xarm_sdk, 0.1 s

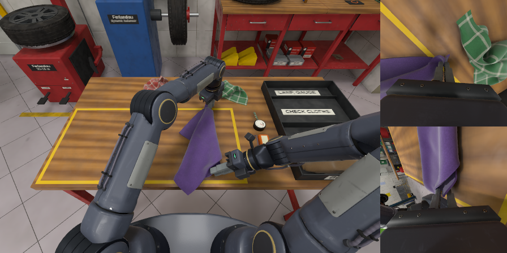R 304 -90 29, 0 76 -65, 0 -65 -76, 14. L 639 -98 21, 14 -7 -99, 70 -70 15, 4. Base. Head 0 52. Camera 48 -1 617, 61 0 -79, 0 -100 0
right.set_servo_cartesian([303.9, -90.0, 28.5, -130.2, 0.0, 0.3])
right.set_gripper_position(109)
left.set_servo_cartesian([638.5, -98.2, 21.4, 171.5, -3.1, 45.6])
left.set_gripper_position(28)
base.move(0.0, 0.0, 0.0)
head.move(0.1, 52.1)

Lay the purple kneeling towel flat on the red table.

right.set_servo_cartesian([303.8, -89.8, 28.5, -130.2, 0.0, 0.3])
left.set_servo_cartesian([637.6, -99.1, 16.6, 172.7, -2.7, 45.5])
left.set_gripper_position(144)
